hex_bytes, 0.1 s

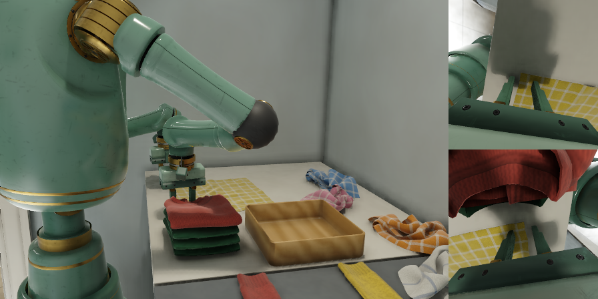R -106 408 998, 0 100 4, -95 1 -32, 36. L -168 409 1218, 3 100 -3, 95 -2 32, 35. Base. Camera 1222, 0 24 97, 100 -1 0

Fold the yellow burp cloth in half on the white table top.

7FE7FB806800800800ACF8008007FB800800800AD6800800800
